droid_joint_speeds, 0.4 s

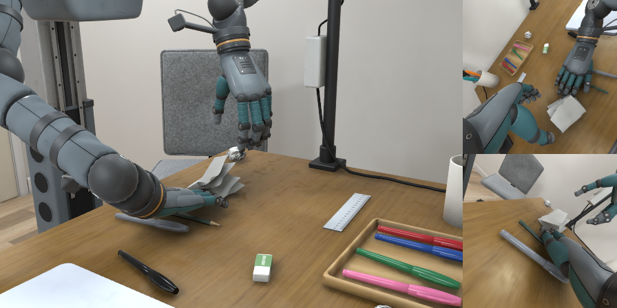R joints 26 28 -33 51 -86 74 66, 390 -154 701, 4 24 -97, -13 96 23, 32, tips 55 104 74, 26 146 94, 4 157 98, -18 145 97, -40 123 85. L joints 83 24 -108 106 58 -62 70, 389 0 859, -27 8 -96, -88 38 28, 80, tips 15 1 124, 21 -94 125, 4 -94 125, -12 -95 121, -28 -96 107. Torso joints 757. Camera 869 -703 1085, -54 79 -30, 83 56 -2

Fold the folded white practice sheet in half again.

[-0.01, 0.01, 0.00, 0.04, 0.00, 0.00, 0.02, 0.69, 0.000, 0.000, 0.000, 0.000, 0.000, 0.000, 0.000, 0.000, 0.000, 0.000, 0.000, 0.000, 0.000, 0.000, 0.000, -0.05, 0.01, -0.07, 0.50, -0.39, -0.38, 0.81, 0.16, 0.000, 0.000, 0.000, 0.000, 0.000, 0.000, 0.000, 0.000, 0.000, 0.000, 0.000, 0.000, 0.000, 0.000, 0.000, -0.007]
